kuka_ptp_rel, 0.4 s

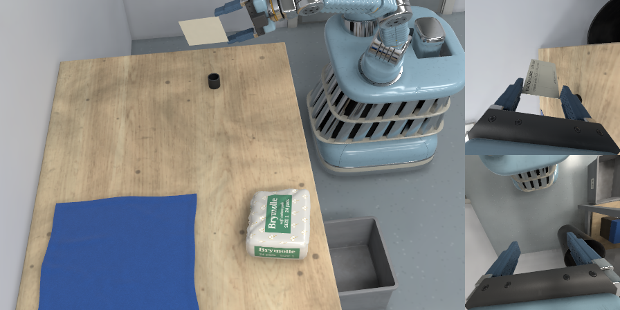R joints -46 32 -7 53 -12 107 37, 451 18 899, 0 0 -100, 0 100 0, 94. L joints 55 13 48 55 0 46 49, 617 484 1036, 94 -6 -33, -32 19 -93, 75. Torso joints 250. Camera 648 1740 1971, -1 -65 -76, -100 8 -5

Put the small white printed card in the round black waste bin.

R: PTP_REL {A1 -0.02, A2 0.03, A3 0.00, A4 -0.07, A5 -0.01, A6 0.05, A7 0.01}
L: PTP_REL {A1 -11.31, A2 1.39, A3 -1.42, A4 7.19, A5 -15.97, A6 -3.58, A7 8.28}
L: GRIP(63.7)
